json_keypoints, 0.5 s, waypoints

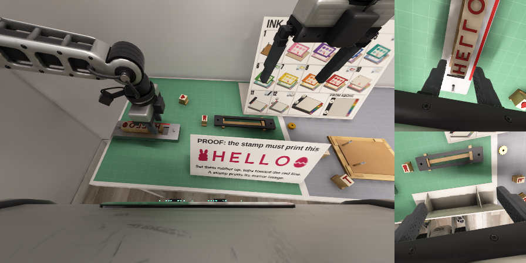R 349 -202 245, 0 0 -100, 0 -100 0, 110. L 352 136 59, 0 0 -100, 100 -7 0, 43. Base. Head 0 59. Camera 108 0 419, 52 0 -86, 0 -100 0
{"right": {"points": [349.1, -202.0, 364.6, 349.2, -136.9, 244.6, 349.2, -266.9, 244.5]}, "left": {"points": [351.2, 136.2, 179.3, 383.3, 133.9, 59.4, 320.2, 138.2, 59.2]}, "base": [0.0, 0.0, 0.000], "head": [0.001, 1.029]}

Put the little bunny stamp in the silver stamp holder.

{"right": {"points": [349.2, -202.0, 364.6, 349.3, -137.0, 244.6, 349.3, -267.0, 244.5]}, "left": {"points": [356.5, 116.5, 199.7, 389.6, 123.9, 79.7, 323.2, 110.1, 79.7]}, "base": [-0.2, 0.0, 0.000]}
